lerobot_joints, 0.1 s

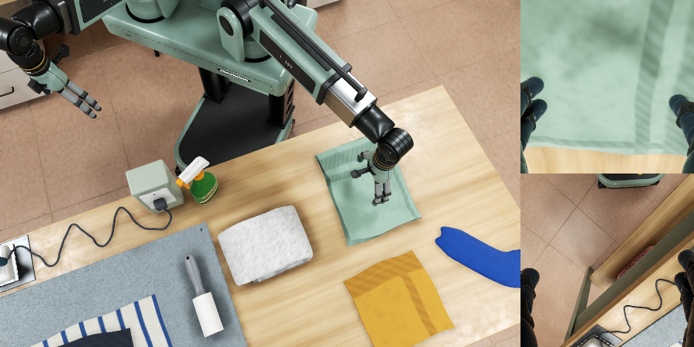R joints 0 113 3 0 -113 -90, 440 -170 1136, 0 0 -100, 0 100 0, 126, tips 0 -75 146, 12 74 147, -12 74 147. L joints 66 86 73 0 -85 -24, 251 621 935, 1 0 -100, -74 -67 -1, 118, tips 0 69 146, 12 -67 147, -12 -66 146. Torso joints 707. Camera 700 507 2008, -30 -16 -94, -41 91 -2
{"right_j1.pos": 0.0, "right_j2.pos": 112.8, "right_j3.pos": 3.5, "right_j4.pos": 0.0, "right_j5.pos": -112.8, "right_j6.pos": -90.0, "right_grip.pos": 100, "right_thumb_x.pos": 0.0, "right_thumb_y.pos": -74.9, "right_thumb_z.pos": 145.6, "right_index_x.pos": 11.5, "right_index_y.pos": 73.6, "right_index_z.pos": 146.7, "right_middle_x.pos": -11.5, "right_middle_y.pos": 73.6, "right_middle_z.pos": 146.7, "left_j1.pos": 66.1, "left_j2.pos": 85.8, "left_j3.pos": 73.3, "left_j4.pos": 0.2, "left_j5.pos": -85.4, "left_j6.pos": -24.1, "left_grip.pos": 94, "left_thumb_x.pos": 0.0, "left_thumb_y.pos": 68.7, "left_thumb_z.pos": 145.6, "left_index_x.pos": 11.5, "left_index_y.pos": -66.7, "left_index_z.pos": 146.9, "left_middle_x.pos": -11.5, "left_middle_y.pos": -66.5, "left_middle_z.pos": 146.5, "t1.pos": 706.8}

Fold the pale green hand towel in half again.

{"right_j1.pos": 0.0, "right_j2.pos": 112.8, "right_j3.pos": 3.5, "right_j4.pos": 0.0, "right_j5.pos": -112.8, "right_j6.pos": -90.0, "right_grip.pos": 100, "right_thumb_x.pos": 0.0, "right_thumb_y.pos": -74.9, "right_thumb_z.pos": 145.6, "right_index_x.pos": 11.5, "right_index_y.pos": 73.6, "right_index_z.pos": 146.8, "right_middle_x.pos": -11.5, "right_middle_y.pos": 73.6, "right_middle_z.pos": 146.8, "left_j1.pos": 65.9, "left_j2.pos": 82.7, "left_j3.pos": 76.5, "left_j4.pos": 0.1, "left_j5.pos": -82.5, "left_j6.pos": -24.7, "left_grip.pos": 94, "left_thumb_x.pos": 0.0, "left_thumb_y.pos": 67.8, "left_thumb_z.pos": 145.7, "left_index_x.pos": 11.5, "left_index_y.pos": -66.8, "left_index_z.pos": 146.8, "left_middle_x.pos": -11.5, "left_middle_y.pos": -66.8, "left_middle_z.pos": 146.4, "t1.pos": 706.8}
